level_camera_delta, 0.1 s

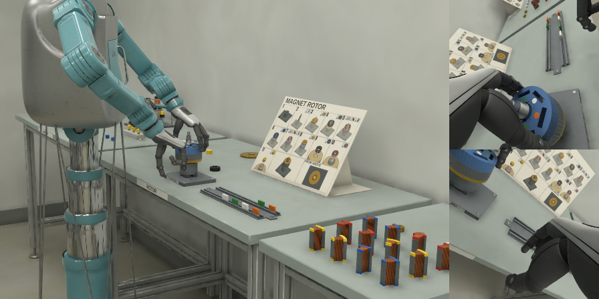R -156 467 1950, 0 100 0, 95 0 33, 29, tips 15 16 124, 15 77 125, 6 44 74. L -119 435 2179, 0 100 1, -91 0 41, 91, tips 15 7 124, 22 -99 125, 3 -99 126. Base. Camera 551, 0 20 98, 100 -1 0

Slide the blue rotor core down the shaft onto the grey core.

R539506488499538500501t500500500i500500500m499499500 L500483505500499500505t500505499i500495500m500494500 B500500500
